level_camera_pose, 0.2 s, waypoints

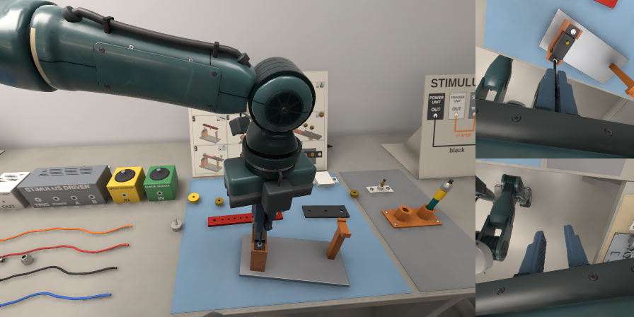R 380 220 102, 0 100 -1, 92 0 39, 26. L 40 290 215, 0 100 0, 98 0 22, 3. Base. Head -6 37. Camera 1301, 0 60 80, 100 0 0
R595555275500600499592500539026 L510573304500600500598500522003 B500500500 E500500

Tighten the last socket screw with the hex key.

R595555276 L510573304500600500596500473000
